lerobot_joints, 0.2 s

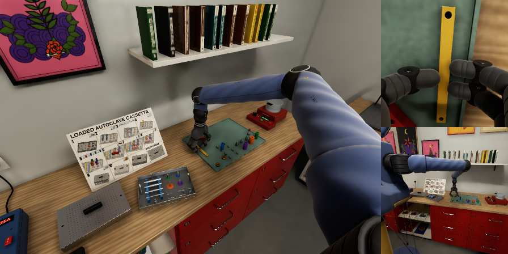R joints 92 46 -114 83 -68 4 27, 838 -425 14, 0 0 -100, -18 98 0, 9, tips 0 -17 159, 15 15 160, -15 15 161. Torso joints 786. Base. Camera 138 -45 758, 73 -34 -59, -42 -91 0
{"j1.pos": 92.1, "j2.pos": 45.9, "j3.pos": -113.6, "j4.pos": 82.6, "j5.pos": -68.4, "j6.pos": 4.0, "j7.pos": 26.7, "grip.pos": 6, "thumb_x.pos": 0.0, "thumb_y.pos": -16.9, "thumb_z.pos": 158.7, "index_x.pos": 15.2, "index_y.pos": 14.9, "index_z.pos": 160.1, "middle_x.pos": -15.2, "middle_y.pos": 14.8, "middle_z.pos": 160.5, "t1.pos": 786.1, "forward.pos": 0.0, "left.pos": 0.0, "turn_left.pos": 0.0}

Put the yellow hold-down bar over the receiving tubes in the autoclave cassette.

{"j1.pos": 92.1, "j2.pos": 45.9, "j3.pos": -113.6, "j4.pos": 82.6, "j5.pos": -68.4, "j6.pos": 4.0, "j7.pos": 26.7, "grip.pos": 5, "thumb_x.pos": 0.0, "thumb_y.pos": -16.2, "thumb_z.pos": 158.6, "index_x.pos": 15.2, "index_y.pos": 13.6, "index_z.pos": 158.8, "middle_x.pos": -15.2, "middle_y.pos": 12.1, "middle_z.pos": 160.2, "t1.pos": 786.1, "forward.pos": 0.0, "left.pos": 0.0, "turn_left.pos": 0.0}
